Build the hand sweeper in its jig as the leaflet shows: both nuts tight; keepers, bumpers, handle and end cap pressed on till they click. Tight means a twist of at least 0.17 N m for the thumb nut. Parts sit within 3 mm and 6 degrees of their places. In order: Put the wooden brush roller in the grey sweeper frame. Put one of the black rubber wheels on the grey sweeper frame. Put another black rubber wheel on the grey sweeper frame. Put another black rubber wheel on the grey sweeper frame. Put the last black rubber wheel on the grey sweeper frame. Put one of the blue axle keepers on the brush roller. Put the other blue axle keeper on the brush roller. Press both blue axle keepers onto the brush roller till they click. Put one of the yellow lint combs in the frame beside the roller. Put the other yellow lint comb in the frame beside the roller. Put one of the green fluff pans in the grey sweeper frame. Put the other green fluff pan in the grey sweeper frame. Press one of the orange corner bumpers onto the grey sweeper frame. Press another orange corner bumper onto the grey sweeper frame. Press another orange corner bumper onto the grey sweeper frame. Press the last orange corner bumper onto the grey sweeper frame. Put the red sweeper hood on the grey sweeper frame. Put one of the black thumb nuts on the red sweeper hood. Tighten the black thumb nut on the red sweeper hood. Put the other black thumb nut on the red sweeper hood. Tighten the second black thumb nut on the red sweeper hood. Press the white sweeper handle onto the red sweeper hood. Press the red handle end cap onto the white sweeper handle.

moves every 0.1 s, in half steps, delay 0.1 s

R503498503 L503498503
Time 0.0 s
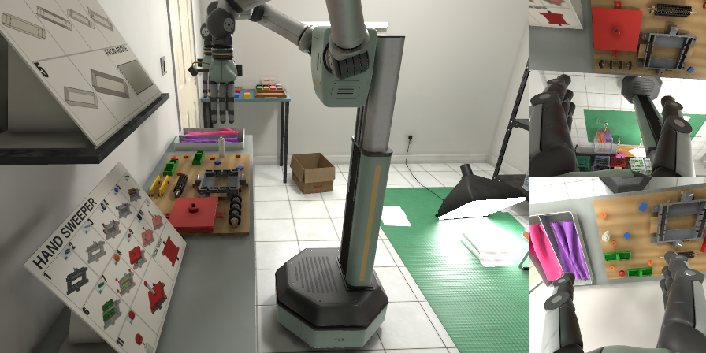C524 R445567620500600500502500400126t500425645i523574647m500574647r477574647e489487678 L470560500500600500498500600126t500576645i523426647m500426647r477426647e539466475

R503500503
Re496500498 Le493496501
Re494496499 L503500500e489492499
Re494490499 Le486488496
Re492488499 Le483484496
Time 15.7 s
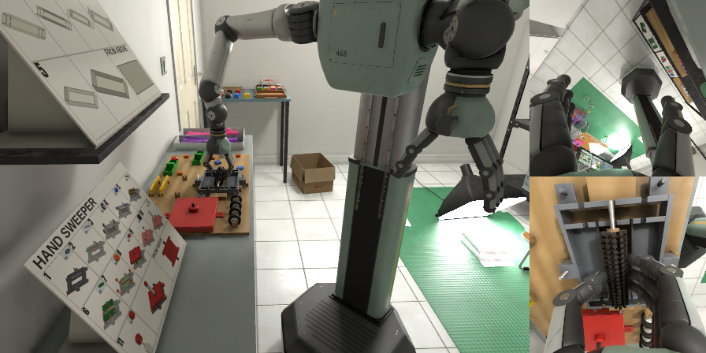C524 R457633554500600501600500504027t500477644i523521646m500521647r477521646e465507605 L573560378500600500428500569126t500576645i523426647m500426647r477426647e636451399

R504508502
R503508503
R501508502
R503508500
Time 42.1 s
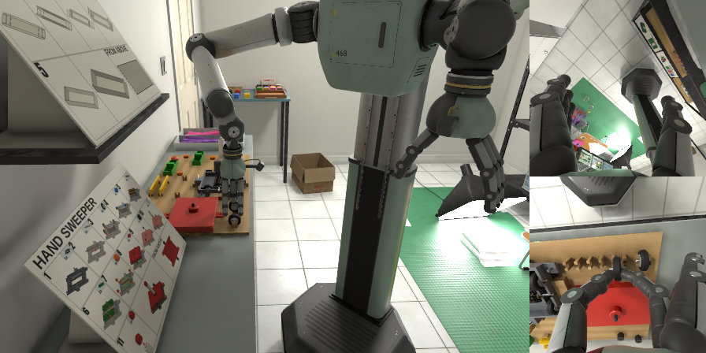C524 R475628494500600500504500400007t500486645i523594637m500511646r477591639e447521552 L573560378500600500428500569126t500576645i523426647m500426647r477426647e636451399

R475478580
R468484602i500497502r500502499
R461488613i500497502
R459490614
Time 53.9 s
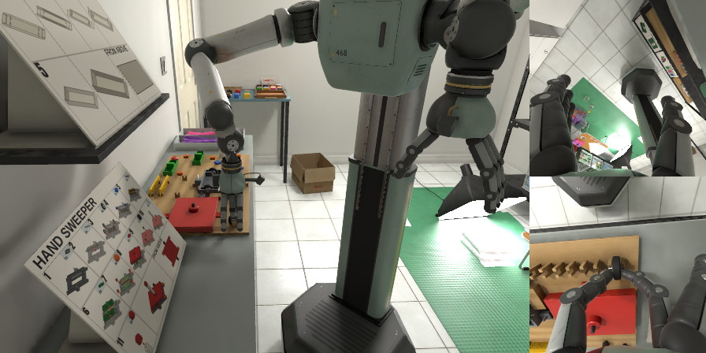C524 R475635481500600500504500400010t500485645i523602629m500512647r477603629e449524539 L573560378500600500428500569126t500576645i523426647m500426647r477426647e636451399

Rt500505498i500497502m500491496r500497503
R501498502t500508496i500494505m500487493r500494505
R500482503t500509496i500494505m500486494
R500462503t500509496i500494505m500486494r500494505
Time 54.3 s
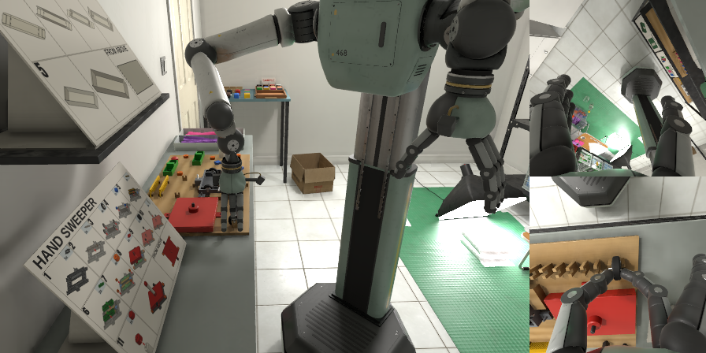C524 R476635481500600500504500400008t500485645i523600631m500511647r477601631e449524539 L573560378500600500428500569126t500576645i523426647m500426647r477426647e636451399

R499454508i500494505r500494505
R498454517i500493505r500493505
R499460530i500493504r500493505
R496466545i500493504
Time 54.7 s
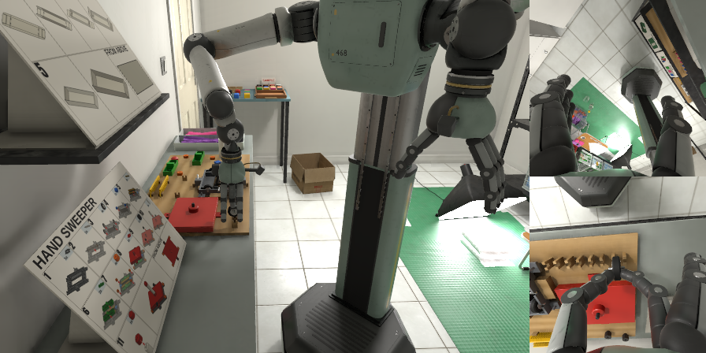C524 R475626483500600500504500400007t500486645i523593637m500511647r477593637e448519542 L573560378500600500428500569126t500576645i523426647m500426647r477426647e636451399

R493476573i500493504r500495503e494476568
R490486601i500493504e498474595
R491492614i500493504
R489494621i500494503r500497502
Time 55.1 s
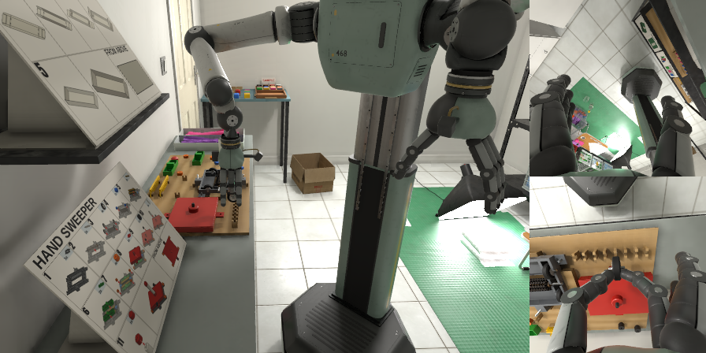C524 R474621497500600500504500400007t500486645i523584642m500511647r477587641e446514557 L573560378500600500428500569126t500576645i523426647m500426647r477426647e636451399

R489496618
R490496620
R492494616
R493494617
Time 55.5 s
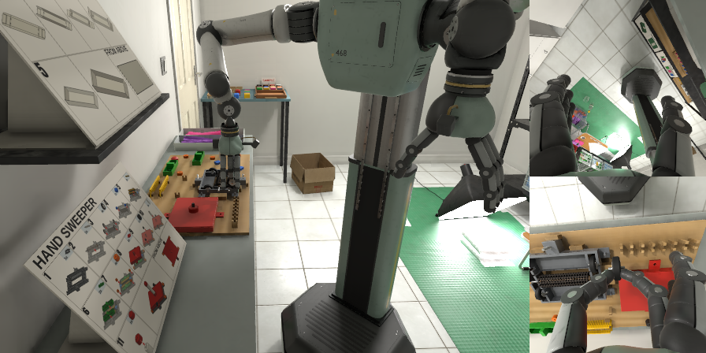C524 R471620524500600500504500400007t500486645i523579645m500511647r477584643e453510585 L573560378500600500428500569126t500576645i523426647m500426647r477426647e636451399

R492494619i500499500r500501499
R490494617
R487496622
R487496620r500498501e592468582
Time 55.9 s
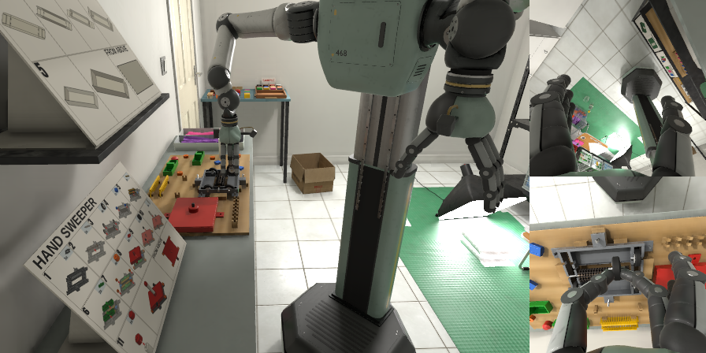C524 R468619549500600500504500400007t500486645i523578645m500511647r477584643e468504610 L573560378500600500428500569126t500576645i523426647m500426647r477426647e636451399

R490500601
R493508576
R497518552
R499526527
